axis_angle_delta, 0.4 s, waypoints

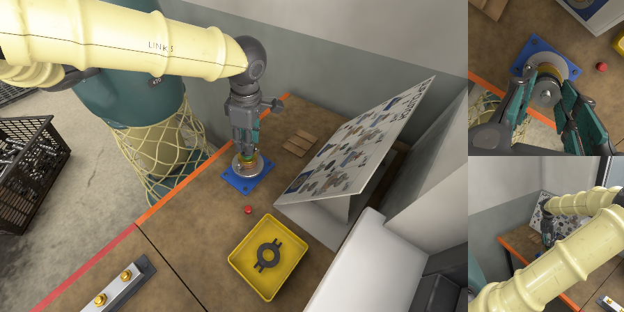R 601 23 144, 0 0 -100, 36 -93 0, 36. Base. Camera 874 -261 588, -47 40 -79, 71 70 -7

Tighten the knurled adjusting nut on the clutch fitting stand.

position: 0.0 0.0 0.0; rotation: 0.00 0.00 -1.00 15.9; gripper: 0.0
base: 0.0 0.0 0.0
